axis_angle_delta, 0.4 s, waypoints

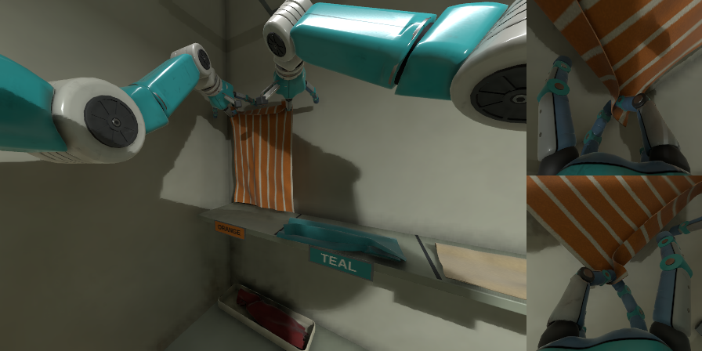R 701 13 1490, 97 -1 -26, 26 -1 97, 0, tips 0 -7 120, 75 0 122, 0 2 118, -75 0 121. L 781 197 1493, 94 -21 -26, -29 -14 -95, 0, tips 0 5 120, 76 0 122, 0 -3 119, -83 0 119. Base. Head 8 6. Camera 168 13 1331, 98 14 -11, 14 -99 0

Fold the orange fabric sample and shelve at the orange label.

right position: 0.2 0.0 -1.0; rotation: -0.10 0.04 -0.99 1.2; thumb: 0.0 2.0 -1.6; index: 0.0 0.0 0.0; middle: 0.0 -2.5 -2.4; ring: 0.0 0.0 0.0
left position: 0.3 0.1 -0.7; rotation: -0.94 0.16 0.29 6.2; thumb: 0.0 -2.2 -1.8; index: 0.0 0.0 0.1; middle: 0.0 2.8 -2.7; ring: -0.1 0.0 -0.2
base: 0.0 0.0 0.0
head: -0.1 -0.1
